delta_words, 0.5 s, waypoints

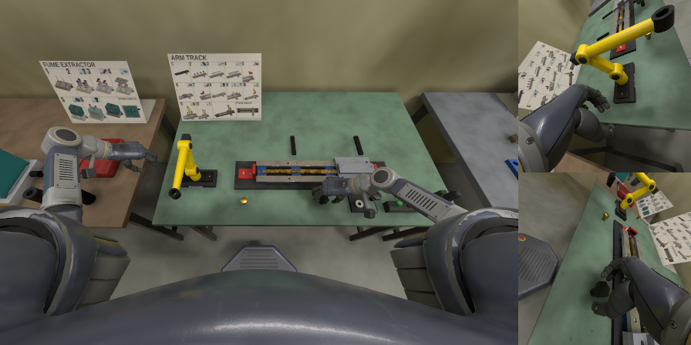R 263 700 250, 0 100 0, -96 0 28, 54, tips 15 12 125, 23 81 126, 7 81 125, -10 40 66, -21 39 60. L -428 612 346, -1 100 0, -87 -1 -50, 32, tips 15 -23 125, 24 -70 125, 6 -70 126, -10 -40 66, -21 -39 59. Base. Head 0 62. Camera 745, 0 88 47, 100 0 0

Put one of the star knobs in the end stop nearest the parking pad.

R ccw 1 close 13t500508500i500493500m500493500r500500500l500500500 L near 1 open 1t500500500i500500500m500500500r500500500l500500500 B500500500 E503496
